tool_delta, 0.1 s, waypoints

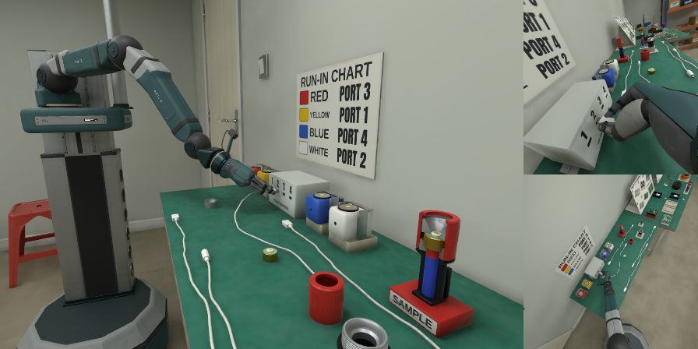R 19 204 762, 77 57 27, 27 9 -96, 4, tips 16 33 124, 16 58 125, 6 46 62. Base. Camera 1060, 0 21 98, 100 1 0

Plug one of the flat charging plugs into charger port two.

R507498510501500500496t505536481i508463478m501500499 B500500500
